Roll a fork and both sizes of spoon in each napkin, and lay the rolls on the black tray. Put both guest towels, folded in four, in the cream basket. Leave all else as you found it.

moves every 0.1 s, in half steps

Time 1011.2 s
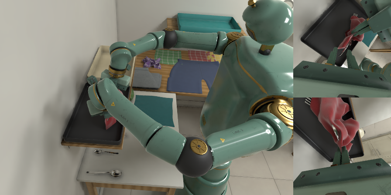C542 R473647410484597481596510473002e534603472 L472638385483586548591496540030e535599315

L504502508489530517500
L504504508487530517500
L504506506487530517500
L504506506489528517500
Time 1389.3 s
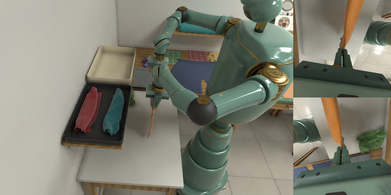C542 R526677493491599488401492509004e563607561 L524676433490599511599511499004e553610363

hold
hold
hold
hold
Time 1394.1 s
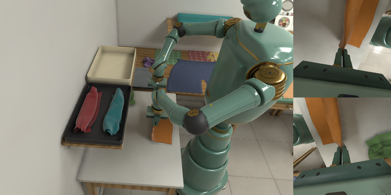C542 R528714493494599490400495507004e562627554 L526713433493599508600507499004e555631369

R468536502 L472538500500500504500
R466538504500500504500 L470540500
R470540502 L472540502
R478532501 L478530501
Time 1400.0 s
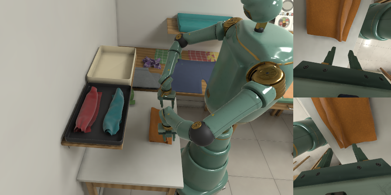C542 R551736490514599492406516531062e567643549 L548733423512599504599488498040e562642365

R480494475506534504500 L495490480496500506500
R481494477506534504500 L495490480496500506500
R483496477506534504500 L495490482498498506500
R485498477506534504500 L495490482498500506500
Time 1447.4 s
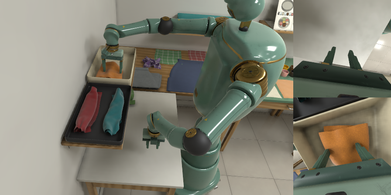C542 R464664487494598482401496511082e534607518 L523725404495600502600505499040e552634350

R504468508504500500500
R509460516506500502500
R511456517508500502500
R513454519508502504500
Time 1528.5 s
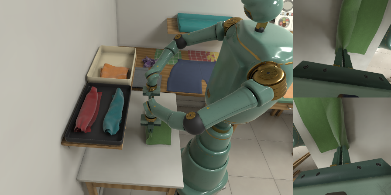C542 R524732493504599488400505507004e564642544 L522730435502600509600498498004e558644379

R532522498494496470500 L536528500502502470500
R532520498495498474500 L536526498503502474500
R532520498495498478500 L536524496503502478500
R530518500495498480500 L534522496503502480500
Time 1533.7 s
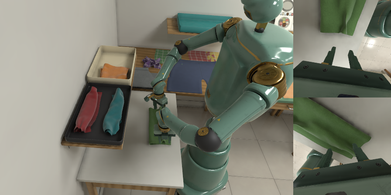C542 R536735479508599494439510579064e566649538 L541728415506600504600495498040e566642359

R497510474504534504500 L499494482498500506500
R496508472504534506500 L499494482498500506500
R497508474506534506500 L497494482498500506500
R498508472506532506500 L499492484500500504500
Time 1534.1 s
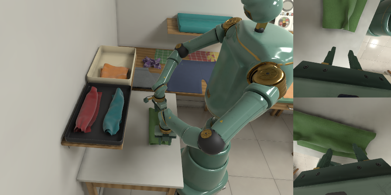C542 R536737473503600496460505592064e567652533 L540727412501600503600499498040e568641356

R497508474504532506500 L499492482500500504500
R497506474504534506500 L497494480498500506500
R497508476504534506500 L499494480498500506500
R497508474506534506500 L499492480498500506500
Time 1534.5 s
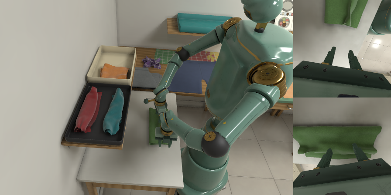C542 R535739468499600500484500599064e567654527 L540726407497600502600503498040e570639352

R497510476504530506500 L499492484
R497512480504526504500 L497494484500500504500
R499518488502520504500e503504478 L497496490
R500522496500512504500 L500496494
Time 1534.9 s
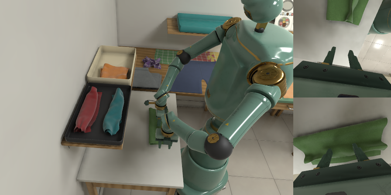C542 R534742465497600503501498600064e568656521 L539725405495600502600505498040e571638349

R500520500500506504500
R500516500500504502500 L502498498
hold
hold
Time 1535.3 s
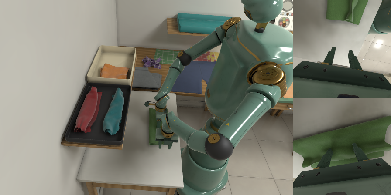C542 R534745465495600503505498600064e569657519 L539724404495600502600505498040e572638349

R500500500
hold
R502500500
hold
R500502500
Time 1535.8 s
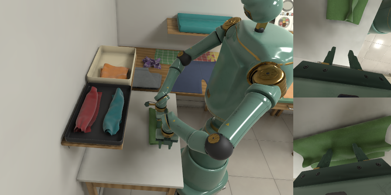C542 R534745465495600503504498600064e570657519 L539724404495600502600505498040e572638349

R500506498
R500510496
R500512498500498500500
R500514498
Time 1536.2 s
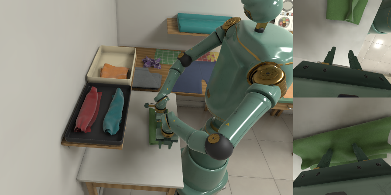C542 R534747464495600503504498600064e570658517 L539724404495600502600505498040e572638349

R500514496
R500510496
R502508498500498500500
hold
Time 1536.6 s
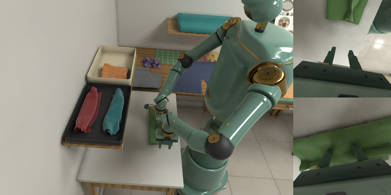C542 R534749464495600503503497600064e571659515 L540724404495600502600505498040e572638349

hold
hold
R502506500500500500493
hold
hold
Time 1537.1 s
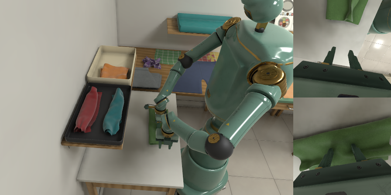C542 R534749463495600503503497600058e571659515 L540724404495600502600505498040e572638349

R502506500500500500493
hold
R502506502500500500496
hold
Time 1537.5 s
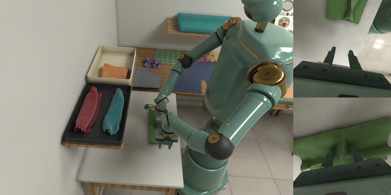C542 R534749463495600503503498600047e571659515 L540724404495600502600505498040e572638349

hold
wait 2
R502506502500500500493
hold
R502506502500500500493
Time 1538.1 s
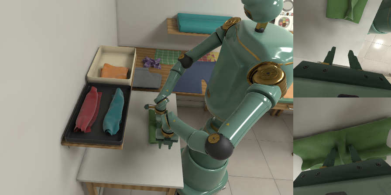C542 R534749463495600502503498600035e571659515 L540724404495600502600505498040e572638349

hold
R502506502500500500496
hold
hold
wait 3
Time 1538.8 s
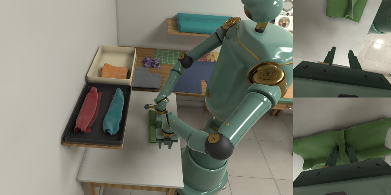C542 R534749463494600502503498600031e571659515 L540724404495600502600505498040e572638349

R502506504500500498493
hold
R502506502502502500493
hold
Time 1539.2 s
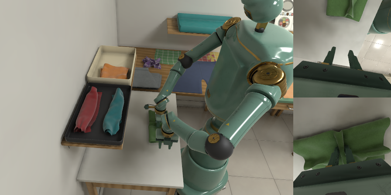C542 R534749463495600503503497600019e571659515 L540724404495600502600505498040e572638349

R502506502500500500495
hold
hold
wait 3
R502506504500500500494
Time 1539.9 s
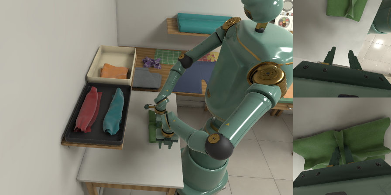C542 R534749463495600502503498600016e571659515 L540724404495600502600505498040e572638349

hold
R502506504502500500495
hold
hold
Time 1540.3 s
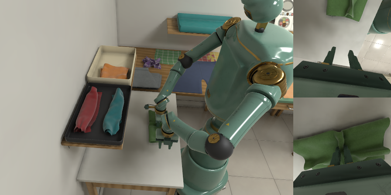C542 R534749463494600503503498600012e571659515 L540724404495600502600505498040e572638349

hold
R502506502500500500495
R502506502500500498504
R502506504500500498504
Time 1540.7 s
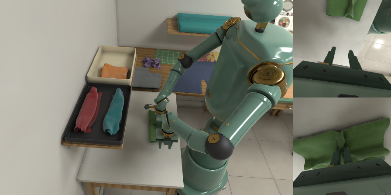C542 R534749463494600503502498600011e571659515 L540724404495600502600505498040e572638349

hold
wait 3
R502502502
R502498502
R500490502
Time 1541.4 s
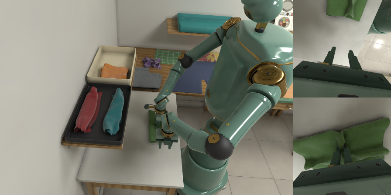C542 R534749463495600502502498600011e571659515 L540724404495600502600505498040e572638349

R500484502
R500478502
R502476502500502500500
R502472500
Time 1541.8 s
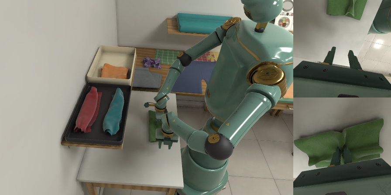C542 R534745463495600503503498600011e569657518 L539724404495600502600505498040e572638349

R502468500
R500462500
R500460500
R500456502
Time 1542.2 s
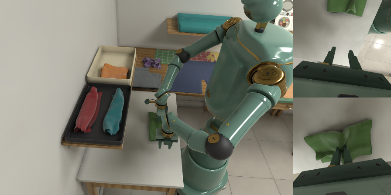C542 R534738463495600502503498600011e567654522 L539724404495600502600505498040e572638349

R500454502
R500456502
R502458500502500500500
R500456500
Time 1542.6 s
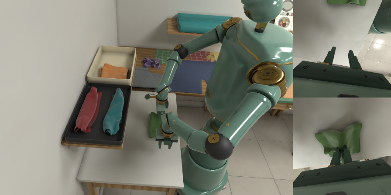C542 R534728464495600503503497600011e564649526 L539724404495600502600505498040e572638349

R500456500
R500456502
R502454504
R504452508500502498500
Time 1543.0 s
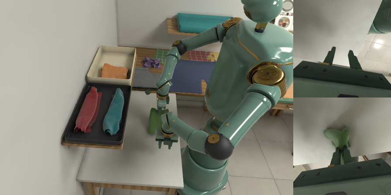C542 R534718464495600503503497600011e561644529 L539724404495600502600505498040e572638349

R505450510500504498500
R505450514500504498500
R505452516500504498500
R505464512500504498500
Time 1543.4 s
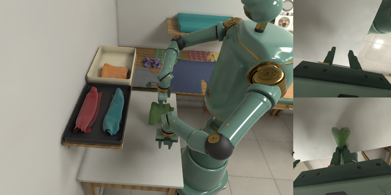C542 R534708467495600503506497600011e559638534 L539724404495600502600505498040e572638349

R502476508
R500488504500502498500
hold
hold
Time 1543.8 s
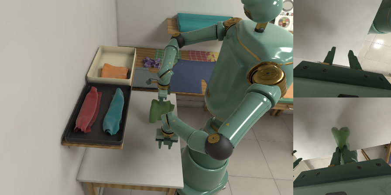C542 R535705468497600503508497600011e559636535 L539724404495600502600505498040e572638349

hold
R502498500
hold
hold
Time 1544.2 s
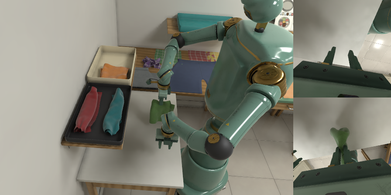C542 R535705468497600503508497600011e559636535 L539724404495600502600505498040e572638349

hold
hold
hold
hold
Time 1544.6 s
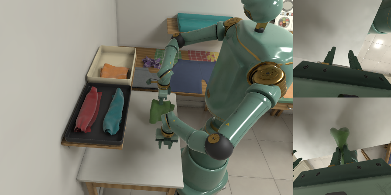C542 R535705468497600503508497600011e559636535 L539724404495600502600505498040e572638349

R500498502500500506500
R498496506501500512500
R495492512501500522500
R491492521502500528500
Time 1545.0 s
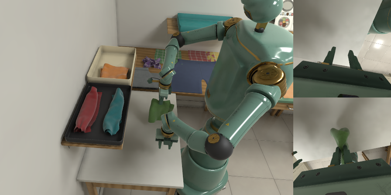C542 R534704469488599503508498600011e559636537 L539724404495600502600505498040e572638349

R489490525502498530500e499478526
R491488525502500530500e495468522
R493488518501500524500e495470514
R495490512501500516500e496480508
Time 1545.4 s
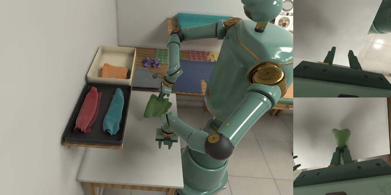C542 R532702474468595504508499600011e559631542 L539724404495600502600505498040e572638349

Re496488502
hold
hold
R502498500500500502500
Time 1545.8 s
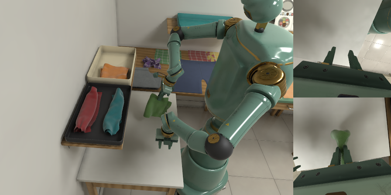C542 R532701474465594504508499600011e558629543 L539724404495600502600505498040e572638349

hold
hold
hold
hold
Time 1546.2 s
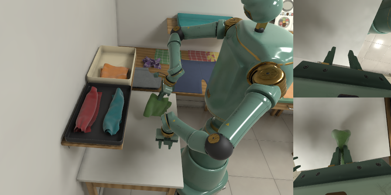C542 R532701474464593504508499600011e558629543 L539724404495600502600505498040e572638349

hold
hold
hold
hold
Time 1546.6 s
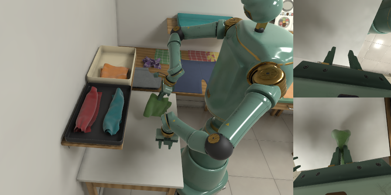C542 R532701474464593504508499600011e558629543 L539724404495600502600505498040e572638349

hold
hold
hold
hold
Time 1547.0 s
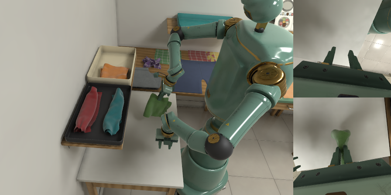C542 R532701474464593504508499600011e558629543 L539724404495600502600505498040e572638349

hold
hold
B504500500
B510501499
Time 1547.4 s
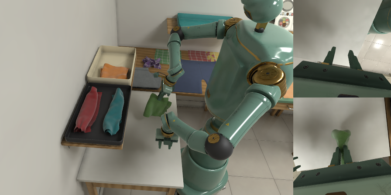C542 R532701474464593504508499600011e558629543 L539724404495600502600505498040e571638349

B516501499
B520501499
B523502499
B523502499
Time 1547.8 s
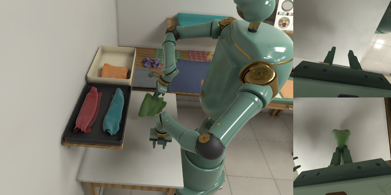C542 R523701475464593504508499600011e550629543 L531724404495600502600505498040e562638349

B522502499
B519501499
B514501499
B508501499
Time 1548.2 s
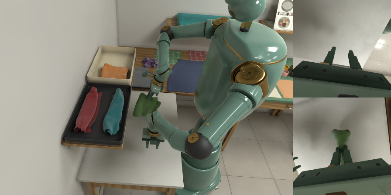C542 R516701475464593504509499600011e542629543 L523725404495600502600505497040e554638349

hold
hold
hold
hold
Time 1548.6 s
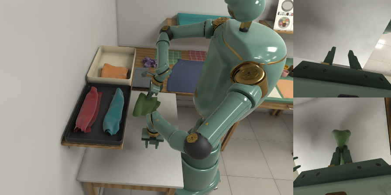C542 R515701475464593504509499600011e541629543 L522724404495600502600505497040e553638349

hold
hold
hold
hold
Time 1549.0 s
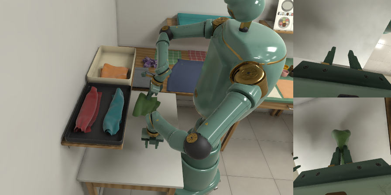C542 R515701475464593504509499600011e541629543 L522724404495600502600505497040e553638349

hold
hold
hold
R506490508e496482504
